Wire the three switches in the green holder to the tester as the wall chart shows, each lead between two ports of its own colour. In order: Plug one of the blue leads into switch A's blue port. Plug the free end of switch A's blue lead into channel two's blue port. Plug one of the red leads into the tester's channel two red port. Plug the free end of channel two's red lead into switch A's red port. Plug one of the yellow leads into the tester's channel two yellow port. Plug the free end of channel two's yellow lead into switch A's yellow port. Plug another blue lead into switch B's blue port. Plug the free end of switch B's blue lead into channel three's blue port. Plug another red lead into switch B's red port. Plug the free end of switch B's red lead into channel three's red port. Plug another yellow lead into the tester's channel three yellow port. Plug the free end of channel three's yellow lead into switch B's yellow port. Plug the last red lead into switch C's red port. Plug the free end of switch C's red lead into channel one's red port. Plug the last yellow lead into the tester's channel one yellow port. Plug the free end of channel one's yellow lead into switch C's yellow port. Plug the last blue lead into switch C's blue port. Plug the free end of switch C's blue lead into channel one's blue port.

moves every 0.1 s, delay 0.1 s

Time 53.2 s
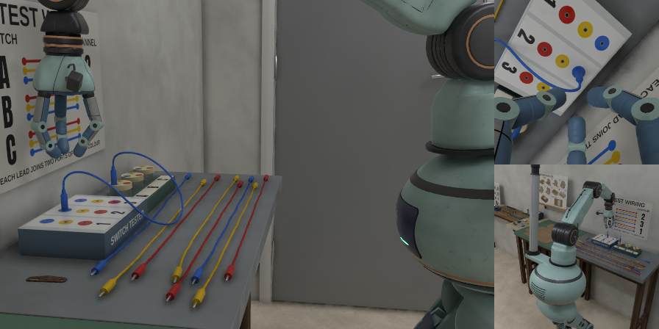C512 R428535455495600501400495501024t500480647i518510647m482510646e512447460

R541487462499485498500
R544504459499484498500
R543518459498485498500
R541528462498487498500
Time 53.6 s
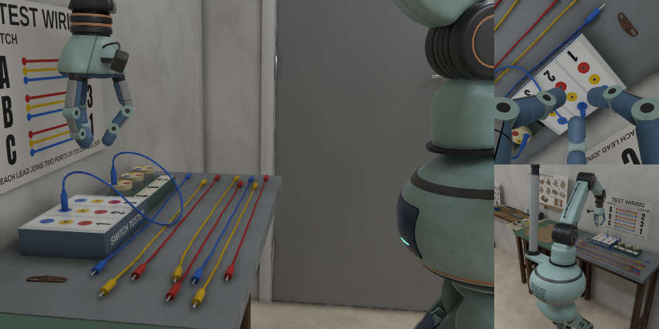C512 R446532439497600498402497479024t500480647i518510647m482510646e524432455

R537536466499488498500
R532541471499490499500
R526545477499492499500
R518545484499495499500
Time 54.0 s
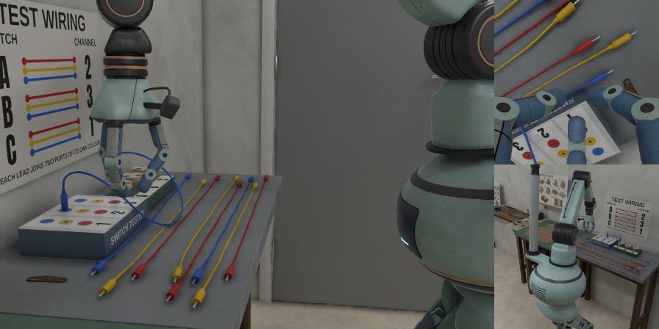C512 R461548425499600497407498463024t500480647i518510647m482510646e526430448

R510540490
R504530496500499500500
R500519500
R499508500
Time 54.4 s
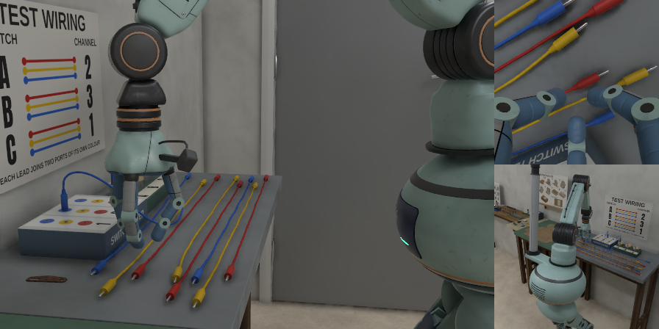C512 R465563422500600497408499460024t500480647i518510647m482510646e521437444

hold
R500499500
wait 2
Rt500506500i504503499m504498500
hold
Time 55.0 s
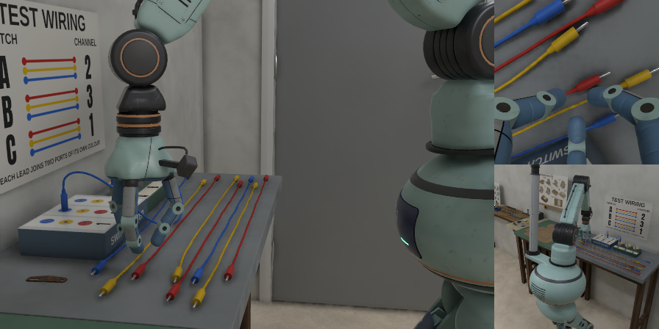C512 R464564422500600497408498460024t500480647i518510647m482510646e520438444

Rm504498500
Ri506503500m504498500
Ri506503501
Ri506504501
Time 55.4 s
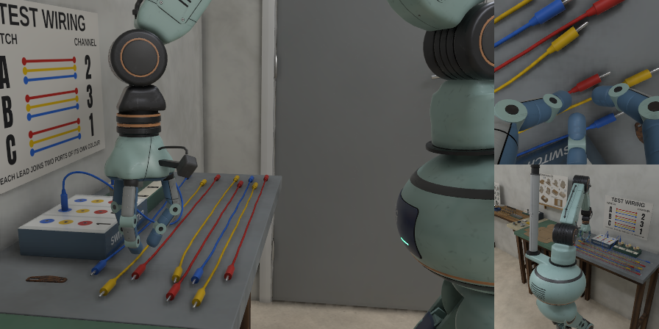C512 R464564422500600497408498460021t500486647i522513646m487508647e520438444

Ri506504501
Ri506504500
Ri506503500
Ri505503500
